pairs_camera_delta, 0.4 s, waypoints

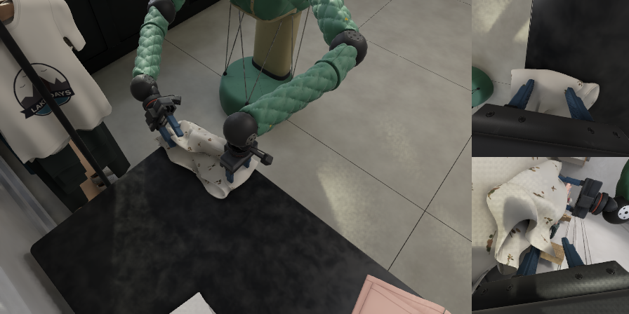R -187 -57 957, 54 80 -25, 54 -56 -63, 44. L 8 44 955, -2 55 84, -67 61 -41, 63. Camera 1680, 2 -55 -84

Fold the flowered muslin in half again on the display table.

R: position x=+2 y=+3 z=-1 rotation rx=+0.1 ry=+0.1 rz=+0.0 grip=-16 | L: position x=+0 y=+2 z=+3 rotation rx=+0.0 ry=+0.1 rz=-0.1 grip=+1
